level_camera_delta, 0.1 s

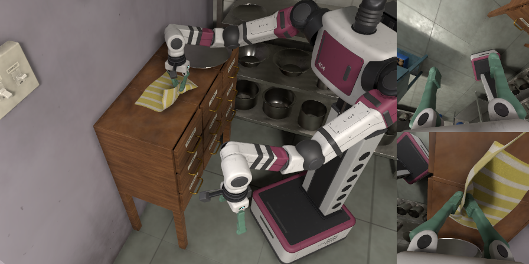R -101 862 1031, 1 100 -7, -93 4 37, 2. L 76 882 474, 0 100 0, -38 0 92, 100. Camera 1818, -2 74 67, 100 3 0

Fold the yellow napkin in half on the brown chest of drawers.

R507500498499518502498 L500500500
